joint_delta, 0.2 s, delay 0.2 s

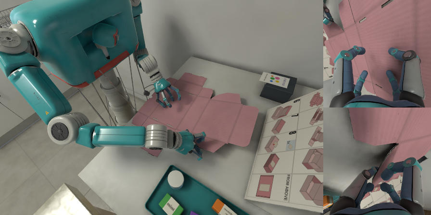R joints 46 19 -37 61 60 -47 -29, 627 -78 38, 45 55 -70, 39 58 71, 7, tips 0 -1 124, 19 0 91, 0 19 91, -19 0 91. L joints 2 -4 -37 114 -18 -80 67, 403 57 34, 63 -13 -76, -67 -59 -45, 71, tips 0 42 123, 43 0 123, 0 -43 123, -41 0 124. Torso joints 502. Base. Camera 720 -349 605, -45 47 -76, 80 59 -11

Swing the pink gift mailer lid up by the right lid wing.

R442533492611432589469493t500503498i500500500m500500500r500500500 L498502498489495510504510t500510500i500500500m500500500r492500500
